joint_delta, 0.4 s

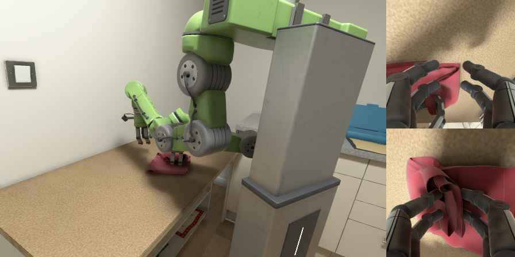R joints -54 -12 59 62 107 131 27, 416 90 35, 37 -20 -91, -80 43 -42, 24, tips 18 -20 147, 18 20 147, -18 20 146, -18 -20 146. L joints 11 -14 74 60 140 144 -90, 524 212 115, 18 -26 -95, 85 -45 28, 35, tips 18 25 146, 18 -25 147, -18 -25 146, -18 25 147. Torso joints 667. Base. Camera -399 508 466, 82 -50 -28, -49 -87 10

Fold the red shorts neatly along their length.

R524507511491537530468506t500496500i500504500m500504500r500496500 L500500500500500500500499t500500500i500500500m500500500r500500500
